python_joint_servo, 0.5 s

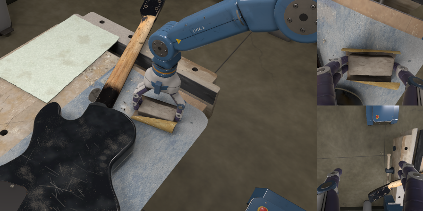R joints 135 0 59 0 -75 -90, 661 -225 215, 0 0 -100, 0 100 0, 126, tips 0 -75 146, 12 74 147, -12 74 147. L joints 125 0 78 0 -45 15, 630 226 23, 1 1 -100, -97 -26 -1, 100, tips 0 60 146, 12 -56 147, -12 -58 147. Torso joints 742. Camera 325 786 739, 32 -59 -74, -82 -56 9
right.servo_j([2.354, 0.000, 1.028, 0.000, -1.308, -1.571])
right.gripper.move(0.126)
right.move_thumb(0.000, -0.075, 0.146)
right.move_index(0.012, 0.074, 0.147)
right.move_middle(-0.012, 0.074, 0.147)
left.servo_j([2.181, -0.002, 1.360, -0.006, -0.789, 0.266])
left.gripper.move(0.100)
left.move_thumb(0.000, 0.060, 0.146)
left.move_index(0.012, -0.056, 0.147)
left.move_middle(-0.012, -0.058, 0.147)
torso.move(0.742)

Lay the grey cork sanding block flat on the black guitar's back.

right.servo_j([2.355, 0.000, 1.031, 0.000, -1.307, -1.571])
left.servo_j([2.219, 0.000, 1.373, -0.007, -0.814, 0.265])
left.gripper.move(0.082)
left.move_thumb(0.000, 0.050, 0.147)
left.move_index(0.012, -0.045, 0.147)
left.move_middle(-0.012, -0.046, 0.147)
